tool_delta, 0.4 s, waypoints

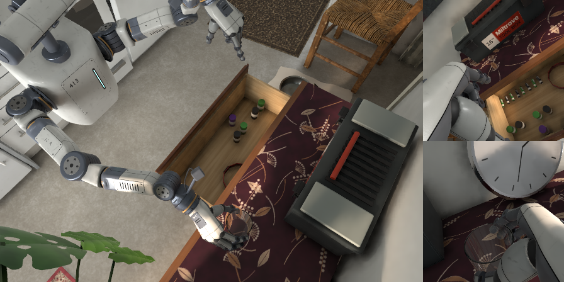R 49 760 128, 79 61 8, 21 -15 -97, 60, tips 15 8 125, 21 83 125, 4 83 125, -12 79 122, -28 80 109. L 20 586 592, 0 100 0, -81 0 58, 72, tips 15 12 123, 15 -105 124, 6 -44 75, -10 -41 67, -21 -39 62. Camera 1053, -3 89 45, 100 3 0

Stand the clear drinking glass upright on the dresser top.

R499500501500500500502t500498500i500502500m500502500r500502500l500502500 L499499511500501508477t500483502i500517502m500500500r500500500l500500497
